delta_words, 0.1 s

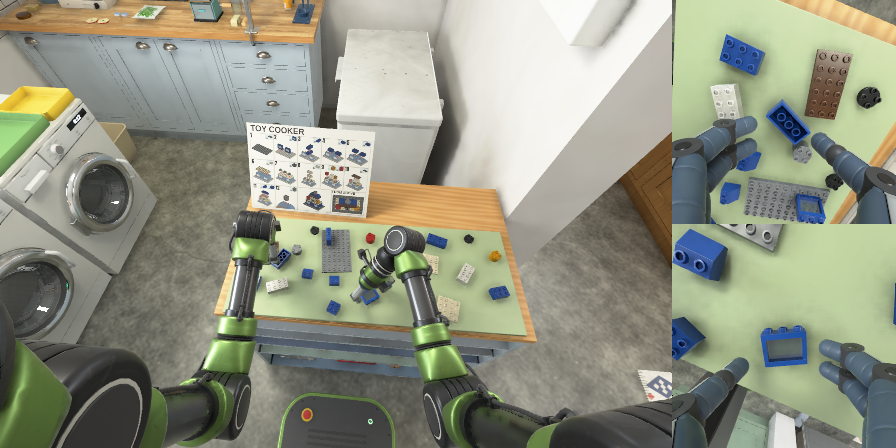R 102 847 335, 0 100 0, 86 0 51, 66, tips 0 -42 145, 12 41 146, -12 41 147. L -190 795 450, 0 100 0, -14 0 99, 50, tips 0 34 146, 12 -33 147, -12 -33 146. Base. Camera 902, 0 83 56, 100 0 0

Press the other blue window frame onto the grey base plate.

R right 2 down 7 away 2 tipright 1 open 1t500499500i500500500m500500500 L right 0 close 1t500500499i500500500m500500500 B500500500
